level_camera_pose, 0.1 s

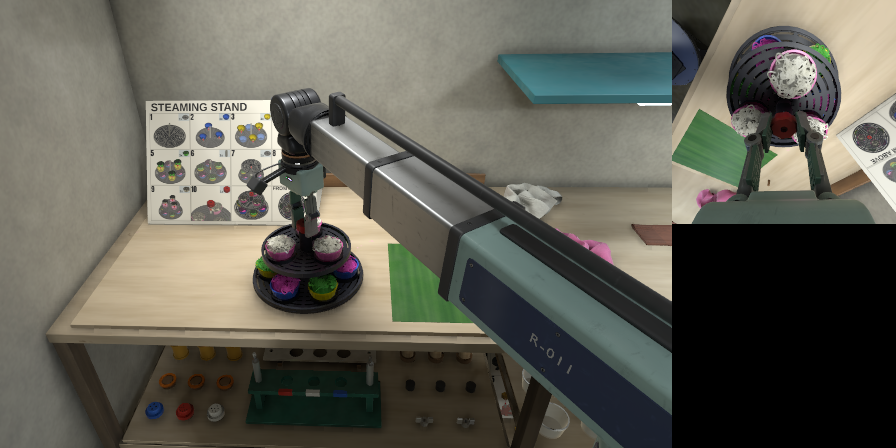R -74 512 786, 0 100 0, -65 0 76, 30. Base. Camera 1456, -1 55 84, 100 3 0
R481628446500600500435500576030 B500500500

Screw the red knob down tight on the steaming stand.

R481629446500600500454500589015
